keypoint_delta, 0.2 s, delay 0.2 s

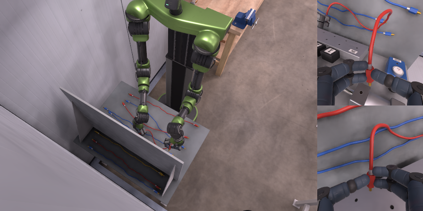R -191 1771 580, 6 91 -40, 72 -32 -62, 4, tips 0 -9 127, 12 12 130, -12 12 131. L 31 1610 432, -39 92 -11, 86 31 -41, 4, tips 0 10 126, 12 -12 131, -12 -11 131. Base. Camera 2692, -3 91 42, 100 3 0

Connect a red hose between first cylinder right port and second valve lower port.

R501518462507502507507508520t500517487i500484490m500482488 L483495478502501511514507516t500487492i500513491m500514491 B500500500
